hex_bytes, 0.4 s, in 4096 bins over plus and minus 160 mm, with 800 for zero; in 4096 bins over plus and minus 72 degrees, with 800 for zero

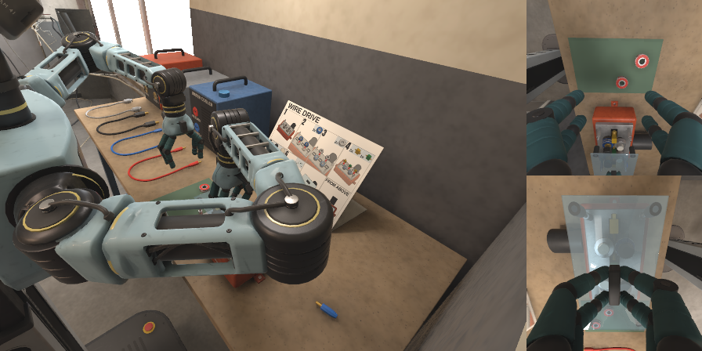R -53 468 514, 0 100 1, -76 1 -65, 7, tips 19 -11 130, 19 12 130, -19 12 130, -19 -12 131. L -217 455 707, 9 99 -11, 76 0 65, 74, tips 18 45 131, 19 -45 131, -19 -46 131, -19 45 131. Base. Camera 1456, 3 58 81, 100 -6 0

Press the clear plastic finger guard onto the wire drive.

7FF803822800800800FFF80080080080080080080080080080080080080080080080080080055F800800800800800800800800800800800800800800800
